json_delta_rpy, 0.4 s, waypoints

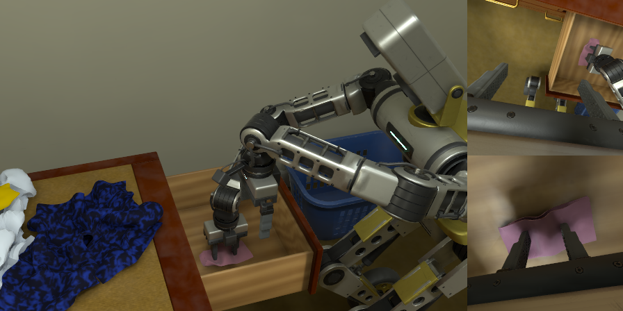R 506 -118 565, 0 -3 -100, -100 -4 0, 48. L 518 116 940, 0 0 -100, 0 -100 0, 110. Camera 853 943 1802, -25 -74 -62, -95 31 3

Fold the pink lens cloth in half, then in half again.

{"right": {"position": {"x": -0.6, "y": -1.9, "z": 4.0}, "rotation": {"roll": -0.4, "pitch": 0.0, "yaw": 0.0}, "grip": 0.44}, "left": {"position": {"x": 0.3, "y": -0.1, "z": 0.0}}}
